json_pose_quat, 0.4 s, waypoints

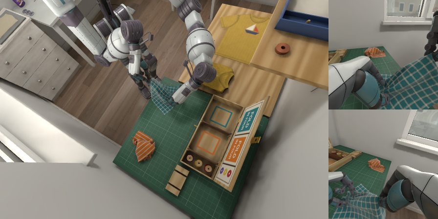R 507 -117 943, 29 12 -95, 36 -93 -1, 0, tips 22 49 154, 25 67 156, 9 56 79. L 645 -71 836, -47 -24 -85, -36 93 -7, 14, tips 22 -34 154, 23 -82 155, 9 -54 93. Base. Camera 990 -231 1666, -36 9 -93, 63 76 -17
{"right": {"position": [0.507, -0.117, 0.943], "rotation": [0.034, -0.971, -0.178, -0.157], "gripper": 0.000, "thumb": [0.022, 0.049, 0.154], "index": [0.025, 0.067, 0.156], "middle": [0.009, 0.056, 0.079]}, "left": {"position": [0.645, -0.071, 0.836], "rotation": [0.264, 0.167, -0.947, 0.082], "gripper": 0.014, "thumb": [0.022, -0.034, 0.154], "index": [0.023, -0.082, 0.155], "middle": [0.009, -0.054, 0.093]}, "base": [0.000, 0.000, 0.000]}

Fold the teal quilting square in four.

{"right": {"thumb": [0.024, 0.075, 0.143], "index": [0.030, 0.039, 0.143], "middle": [0.009, 0.055, 0.079]}, "left": {"gripper": 0.015, "thumb": [0.021, -0.034, 0.154], "index": [0.023, -0.083, 0.155], "middle": [0.009, -0.054, 0.092]}}
